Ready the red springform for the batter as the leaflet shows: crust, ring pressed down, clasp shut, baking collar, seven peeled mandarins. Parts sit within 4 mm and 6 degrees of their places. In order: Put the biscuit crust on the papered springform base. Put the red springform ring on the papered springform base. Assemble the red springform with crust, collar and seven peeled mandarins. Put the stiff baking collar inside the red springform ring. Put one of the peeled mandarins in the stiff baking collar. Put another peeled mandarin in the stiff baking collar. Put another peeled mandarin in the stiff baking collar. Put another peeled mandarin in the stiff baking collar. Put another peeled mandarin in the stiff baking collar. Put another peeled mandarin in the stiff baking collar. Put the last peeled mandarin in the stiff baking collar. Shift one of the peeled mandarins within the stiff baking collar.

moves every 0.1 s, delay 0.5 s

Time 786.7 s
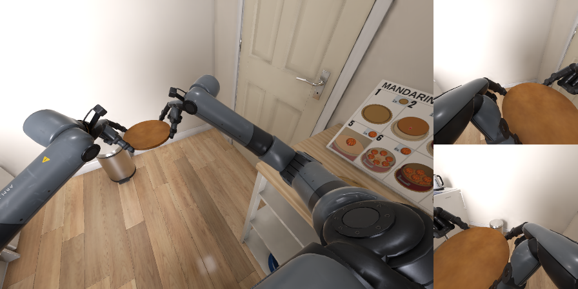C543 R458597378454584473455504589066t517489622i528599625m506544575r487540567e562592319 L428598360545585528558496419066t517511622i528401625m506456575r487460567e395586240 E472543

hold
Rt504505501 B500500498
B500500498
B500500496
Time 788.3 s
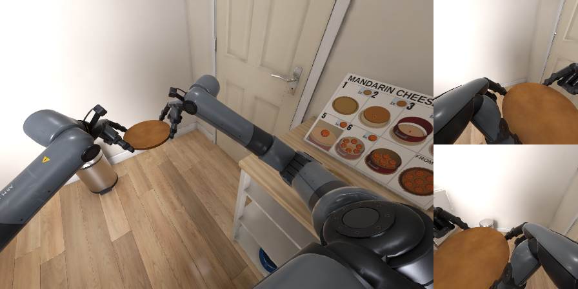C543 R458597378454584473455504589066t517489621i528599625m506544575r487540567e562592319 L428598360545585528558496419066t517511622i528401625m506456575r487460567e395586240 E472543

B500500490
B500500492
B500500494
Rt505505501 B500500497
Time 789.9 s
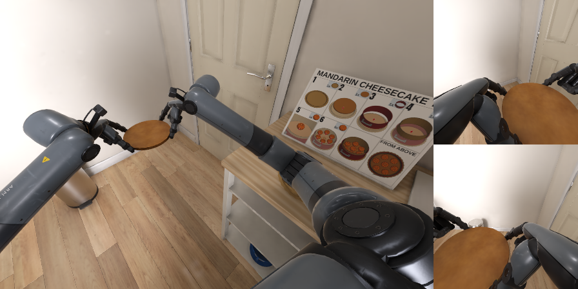C543 R458597378454584473455504589066t517489622i528599625m506544575r487540567e562592319 L428598360545585528558496419066t517511622i528401625m506456575r487460567e395586240 E472543

Lt505496501 B500500484
B500500486
Rt504505501 B500500487
B500499489
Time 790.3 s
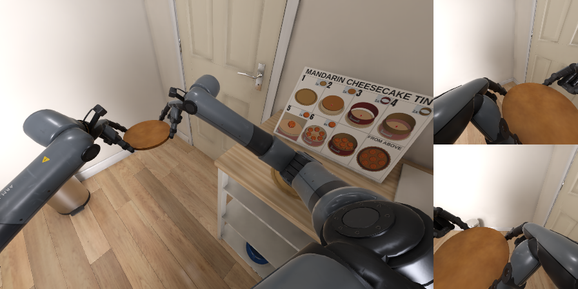C543 R458597378454584473455504589066t518489622i528599625m506544575r487540567e563592319 L428598360545585528558496419066t517511622i528401625m506456575r487460567e396586241 E472543

B500499491
B500499493
B500499495
hold
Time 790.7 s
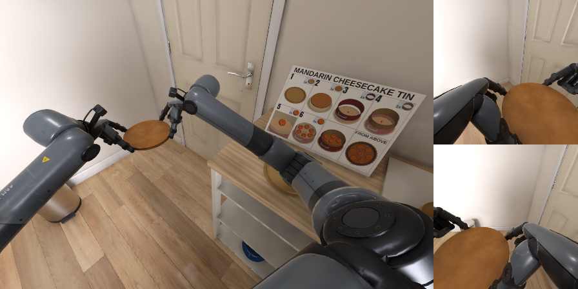C543 R458597378454584473455504589066t518489622i528599625m506544575r487540567e562592319 L428598360545585528558496419066t517511622i528401625m506456575r487460567e395586240 E472543

hold
B500499498
B500499496
B500499494
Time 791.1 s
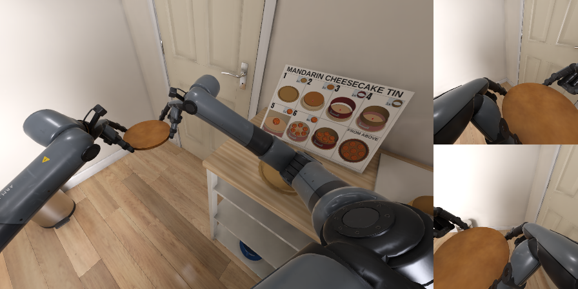C543 R458597378454584473455504589066t517489622i528599625m506544575r487540567e562592319 L428598360545585528558496419066t517511622i528401625m506456575r487460567e395586241 E472543

B500499492
B500499490
B500499488
B500499487
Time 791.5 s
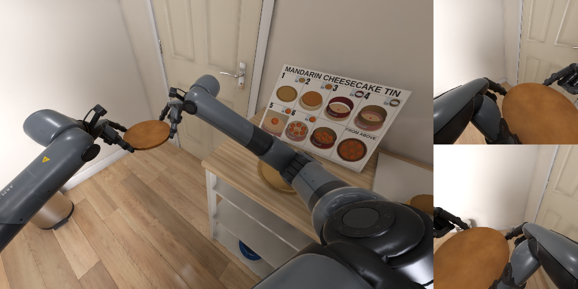C543 R458597378454584473455504589066t517489622i528599625m506544575r487540567e562592319 L428598360545585528558496419066t517511622i528401625m506456575r487460567e395586240 E472543

Lt506496501 B500499486
B500499485
Rt504505501 B500499484
B500499484
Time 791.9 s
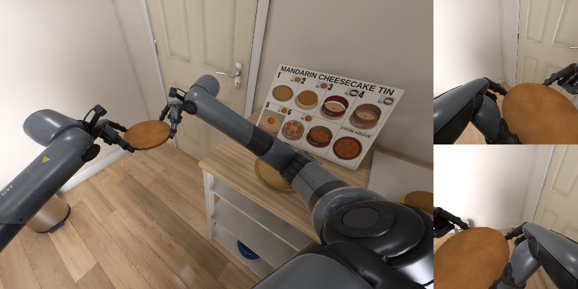C543 R458597378454584473455504589066t517489622i528599625m506544575r487540567e562592319 L428598360545585528558496419066t517511622i528401625m506456575r487460567e395586240 E472543

B500499484
B500499483
B499499483
B499499483
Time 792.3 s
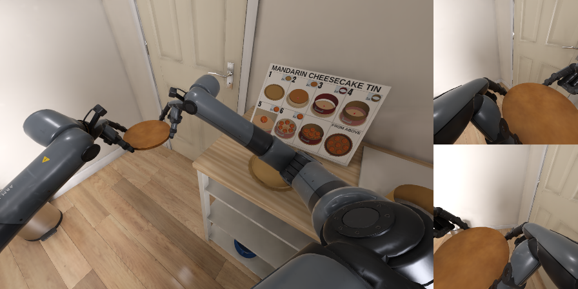C543 R458597378454584473455504589066t517489622i528599625m506544575r487540567e562592319 L428598360545585528558496419066t517511622i528401625m506456575r487460567e395586240 E472543

Lt505496501 B500499483
B500499483
B500499485
B500499486
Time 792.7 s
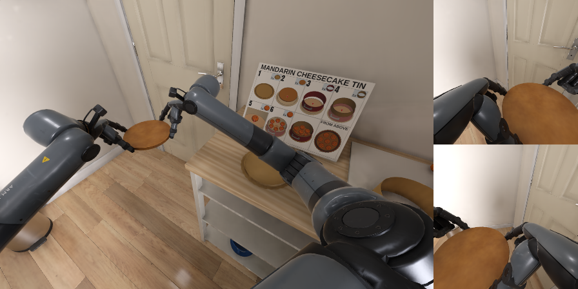C543 R458597378454584473455504589066t517489622i528599625m506544575r487540567e563592319 L428598360545585528558496419066t517511622i528401625m506456575r487460567e396586241 E472543

B500499487
B500499488
B500499489
B500499491
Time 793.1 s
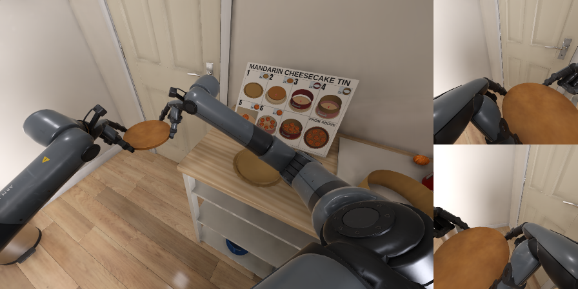C543 R458597378454584473455504589066t517489622i528599625m506544575r487540567e562592319 L428598360545585528558496419066t517511622i528401625m506456575r487460567e395586240 E472543

B499499493
B499499495
B500499496
hold
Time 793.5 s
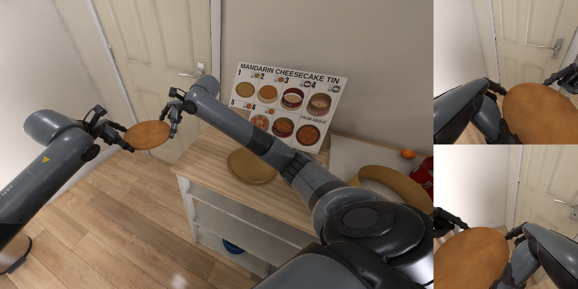C543 R458597378454584473455504589066t517489622i528599625m506544575r487540567e562592319 L428598360545585528558496419066t517511622i528401625m506456575r487460567e395586240 E472543

Lt504496501 B500499496
B500499486
B500499471
R499498497500500501500 B500499457
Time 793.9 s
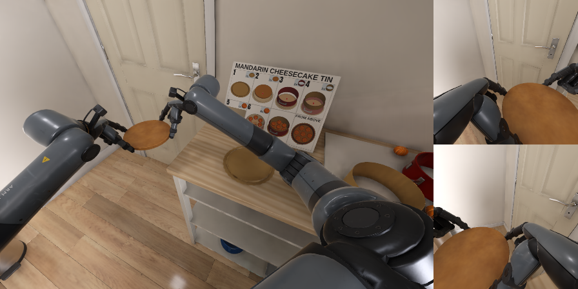C543 R458598378454584473455504589066t517489622i528599625m506544575r487540567e562592319 L428598360545585528558496419066t517511622i528401625m506456575r487460567e395586240 E472543

R500499498 L509498503 B500499446
B500499437
R498499497 B499499431
B499499428
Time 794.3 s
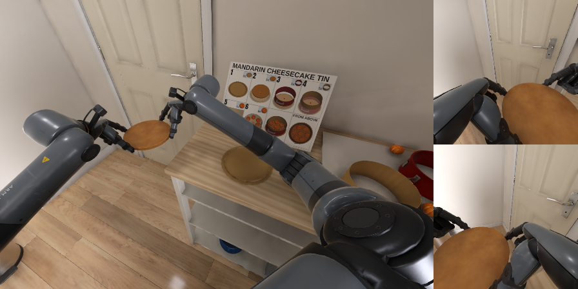C543 R459597378454584473455504589066t517489622i528599625m506544575r487540567e563592319 L428598360545585528558496419066t517511622i528401625m506456575r487460567e396586240 E472543

B499499426
L506498501 B499499428
B499499433
B499499441
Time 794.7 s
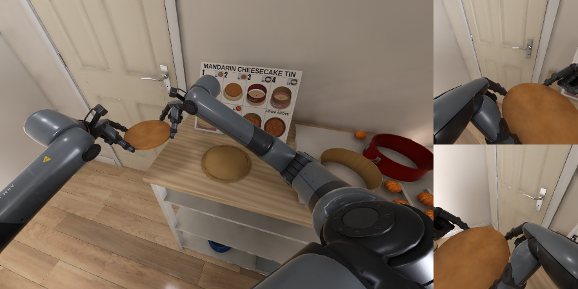C543 R459598378453584473455504589066t517489622i528599625m506544575r487540567e563593319 L428598361545585528558496419066t517511622i528401625m506456575r487460567e396586241 E472543

B498499451
Lt505496501 B498499463
R495498495 L504498499 B498499476
R494498496 B499499490
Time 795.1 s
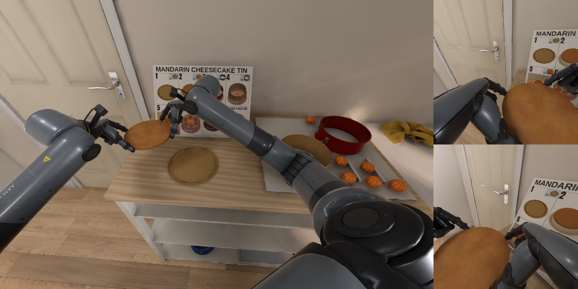C543 R459597378453584473455504589066t517489622i528599625m506544575r487540567e565593318 L428598361545585528558496419066t517511622i528401625m506456575r487460567e396586244 E472543

R493499496 L502498500
hold
hold
R497498496
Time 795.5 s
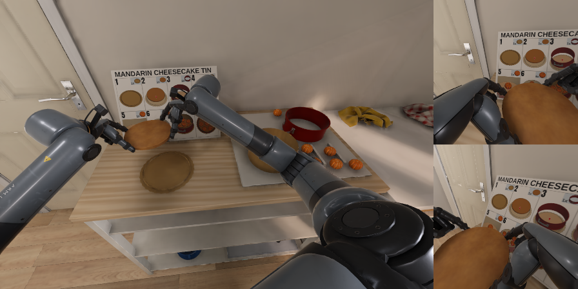C543 R459597378453584473455504589066t517489622i528599625m506544575r487540567e562593319 L428598361545585528558496419066t517511622i528401625m506456575r487460567e395586241 E472543

hold
hold
L505499501
hold
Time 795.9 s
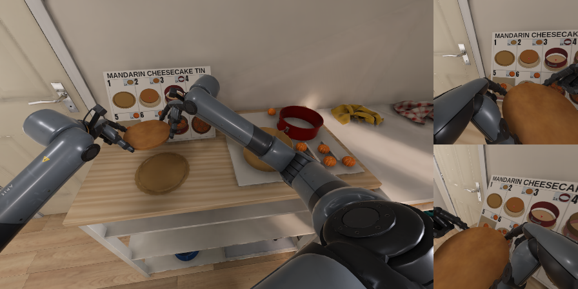C543 R458598378453584473455504589066t517489622i528599625m506544575r487540567e562593319 L428598360545585528558496419066t517511622i528401625m506456575r487460567e396586240 E472543

hold
B500500500
hold
hold
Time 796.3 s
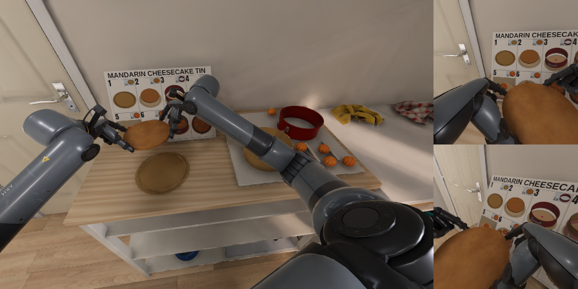C543 R458597378453584473455504589066t517489622i528599625m506544575r487540567e562593319 L428598360545585528558496419066t517511622i528401625m506456575r487460567e395586240 E472543

hold
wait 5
Rt505504501
hold
hold
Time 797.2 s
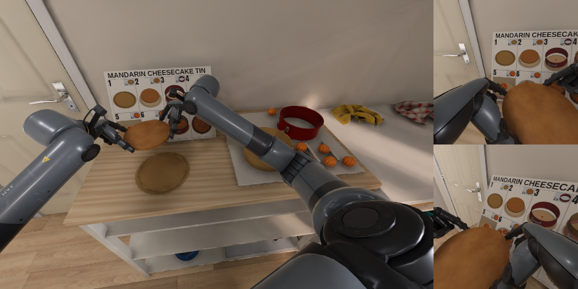C543 R458598378453584473455504589066t517489622i528599625m506544575r487540567e562593319 L428598360545585528558496419066t517511622i528401625m506456575r487460567e395586240 E472543

hold
hold
hold
hold
Lt506496501
hold
hold
hold
hold
Lt505496501
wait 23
Rt506504501
hold
hold
Lt504496501
Rt505504501
hold
hold
hold
Lt505496501
hold
hold
hold
hold
hold
hold
hold
hold
hold
hold
hold
Rt504504501
hold
hold
hold
Lt506496501
hold
hold
hold
hold
hold
hold
R499500492 L508500497
R501501488 L511501493500501500500
R503502484500499500500 L514503489
R505504481 L515505486500501500500
R508508478501499500500 L517508483500501501500
R509511476501499499500t505504501 L519511481499501501500
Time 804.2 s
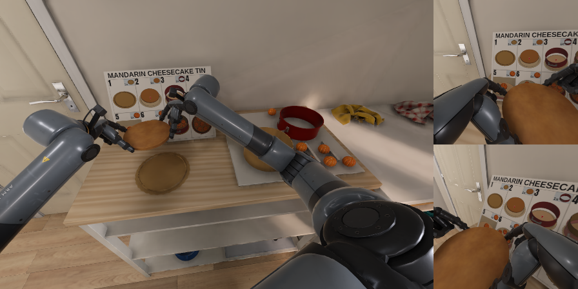C543 R458598378453584473455504589066t517489622i528598625m506544575r487540567e562593319 L428598360545585528558496418066t517511622i528401625m506456575r487460567e395586240 E472543

R510515474 L520514480499501501500
R510519474501499499500 L519517480499500501500
R506524479502499497500 L516521484498501502500
R502526486502499496500 L513523490498501504500
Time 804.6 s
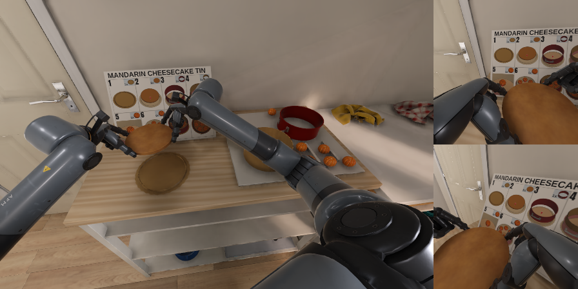C543 R461599373454584473455504589066t517489622i528599625m506544575r487540567e566595317 L431600356544585528558497418066t517511622i528401625m506456575r487460567e395588237 E472543

R499523492502499496500 L510522495498501504500
R498520494502499496500 L508520497497501504500
R497515495502500497500t506504501 L506515499498501503500t505496501e502501503
R496511496502500498500 L506510500499501502500e501500503
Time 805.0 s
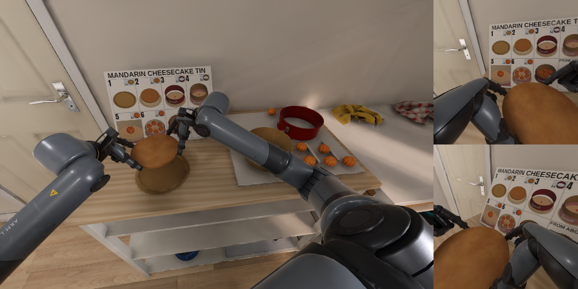C543 R467606364456586475455503589066t517489622i528599625m506544575r487540567e574599310 L437606347542587527558497419066t517511622i528401625m506456575r487460567e395592231 E472543

R496505496 L505505501
hold
Lt504496501
hold
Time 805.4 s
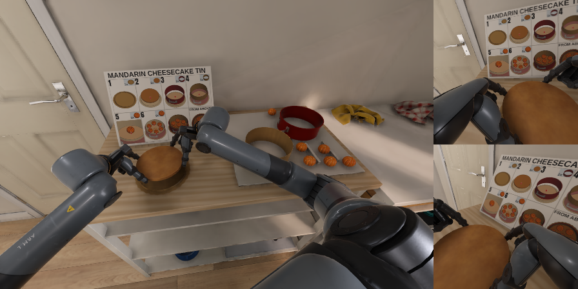C543 R469616361462590477455503589066t517489622i528598625m506544575r487540567e577602307 L439617343536590523558498419066t518511622i528401625m506456575r487460567e396595229 E472543

hold
hold
hold
hold
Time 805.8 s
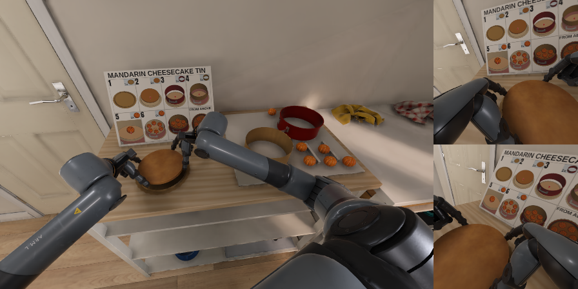C543 R469620361464591479455503589066t517489622i528598625m506544575r487540567e576602306 L439620343534591522558498418066t517511622i528401625m506456575r487460567e396595230 E472543

hold
hold
hold
hold
hold
hold
hold
hold
hold
hold
hold
hold
hold
hold
hold
hold
hold
hold
hold
hold
hold
hold
hold
hold
hold
hold
hold
hold
hold
hold
hold
hold
Rt506504501
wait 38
R495504497501499499500 L504504501499500502500
R494508498502499497500 L504509502499500503500
R494509498502500498500 L504510503499501503500
R494507497501500499500t505504501 L504508503
R495506496 L505506502
R497504496 L505505501500500500500
R499502497 L504501500
R501500498 L502499499
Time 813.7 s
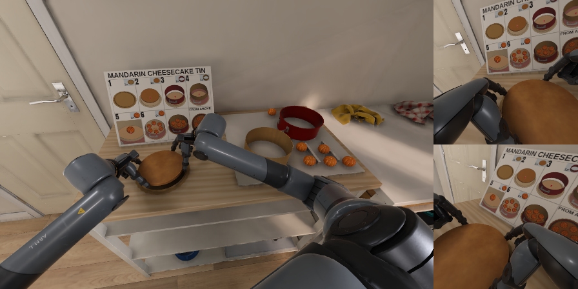C543 R469622361466592480455502589066t517489622i528598625m506544575r487540567e576602307 L439622343532593521558498419066t517511622i528401625m506456575r487460567e397595230 E472543

R503499500 L499498498
R504498502 L496496497
R506494503 L494494496
R506490504t501503500 L494491496
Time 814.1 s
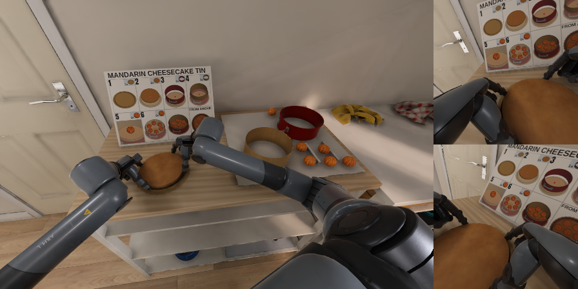C543 R469625361468593482455502590066t517489622i528598625m506544575r487540567e575603306 L438625344530593520558498419066t517512622i528401625m506456575r487460567e398596231 E472543

R506486504t500502500 L493486496t500497500
R506482504t496498500i501510499 L492482496t497502500i501491499
R506477503t496496500i502514498 L494479496t496503500i501487498e492488499
R509475503501502499500i501512497 L494477495500501501500t497503500i501488498
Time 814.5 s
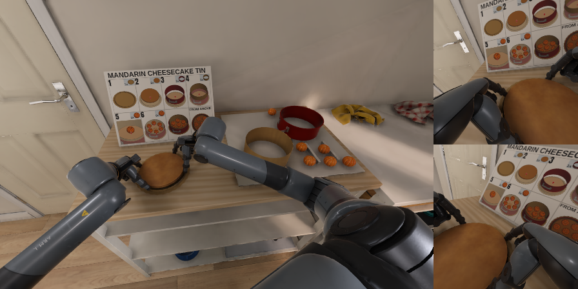C543 R470624362467593481455502589063t520490622i528595626m506544575r487540567e576603306 L437625343530593520558498418064t520511622i528404626m506456575r487460567e397596229 E472543

R521475508501506498500 L482477489498501502500i501494498
R533476513501510497500t499500500i500503499 L470478482497502504500
R540480515501513496500 L464480479497502505500
R543483516501514496500 L462484479497502505500
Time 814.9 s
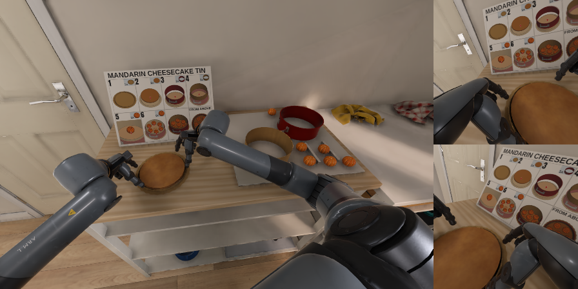C543 R473619363467593481455502589059t521492623i528591627m506544575r487540567e578601307 L434619341530593520558499419059t520508623i528409627m506456575r487460567e395594228 E472543

R545484516501514496500 L461486479497502505500
R546484516501515496500e521487494 L461487478497502505500
R546486518501515496500 L460488477496502506500
R546488521501514495500 L459487476496502506500
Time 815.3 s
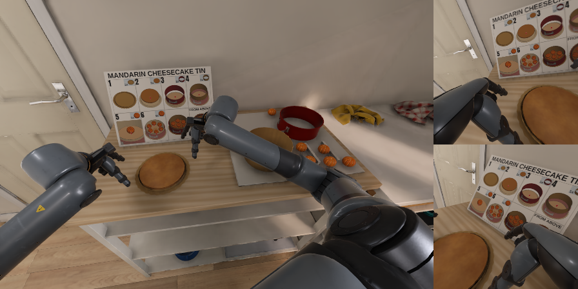C543 R479610366468593484461502592068t518489622i529603624m506544575r487540567e582597308 L428611337528594518557499418067t517511623i529399625m506456575r487460567e390587224 E472543

R547490521500515495500 L458487476497502505500e493473471
R546491520500515495500 L458487477497502505500e495473471
R546492518500515495500 L459486476497502506500
R546492517500515495500 L460486475497502506500
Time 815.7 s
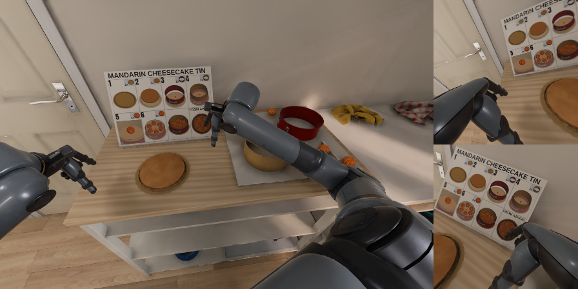C543 R499602374470595493482502598069t517489622i529604624m506544575r487540567e591592306 L411604328521597514554500416066t517511623i528400625m506456575r487460567e384579213 E472543

R546494518500515495500 L461487476497502506500
R547496521499515495500 L461489477497502505500
R548499521499515496500e507489499 L462491478497501505500
R549500519499515496500e508489498 L465493480497501505500
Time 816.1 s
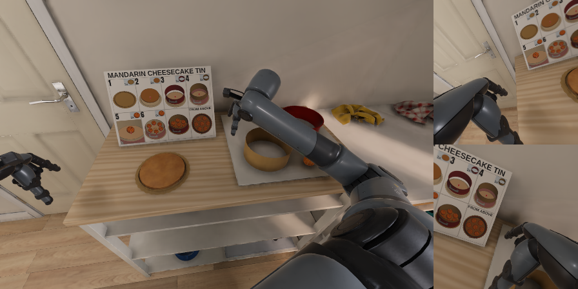C543 R523596384476597500507502600069t517489622i529604624m506544575r487540567e597587304 L391598316513599508551500414066t517511623i528400625m506456575r487460567e381568200 E472543

R549501519499515495500e505490500 L474499485498501504500
R549502521499515495500e502490503 L484505490499501502500
R547502522498515496500 L493505496
R545503522498515496500
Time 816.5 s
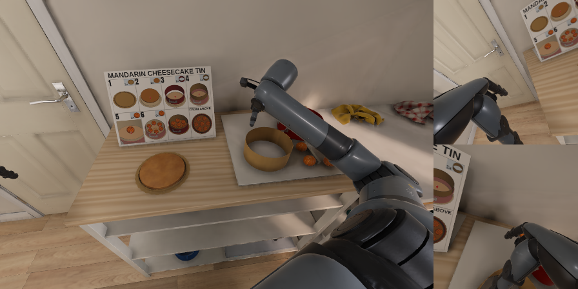C543 R545593393483599504530501595069t517489622i529604624m506544575r487540567e600584303 L372592305504600504548501413066t517511623i528400625m506456575r487460567e382558190 E472543

R545504520498515496500
R546506518498515496500
R544508516498514496500 L500500499
R539510514498513497500
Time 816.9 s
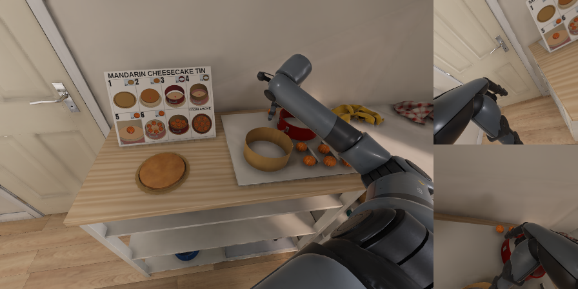C543 R567594401491599505551501586069t517489622i529604624m506544575r487540567e603579303 L361592299499600501547501412066t517511623i528400625m506456575r487460567e383553184 E472543

R527511510499509497500
R514513506500505498500
R505510502
R501505500
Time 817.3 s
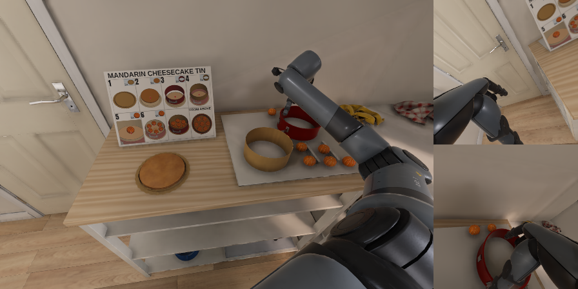C543 R589596409497600502569501572069t517489622i529604624m506544575r487540567e601576306 L360592298499600501547501412066t517511623i528400625m506456575r487460567e383553184 E472543

hold
hold
R499500500
hold
